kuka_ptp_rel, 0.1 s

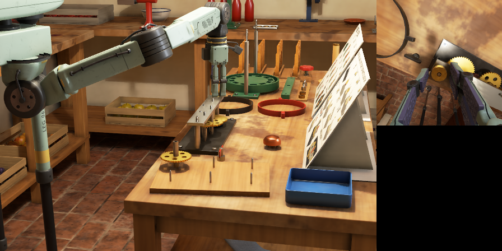R joints -30 111 -93 66 -70 96 50, 492 555 118, 0 0 -100, 73 -68 0, 42. Torso joints 589. Base. Camera 1512 -1152 603, -53 80 -29, 84 55 -1

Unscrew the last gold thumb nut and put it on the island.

PTP_REL {A1 -0.08, A2 -0.02, A3 -0.05, A4 -0.08, A5 0.03, A6 0.05, A7 0.03}
GRIP(2.0)
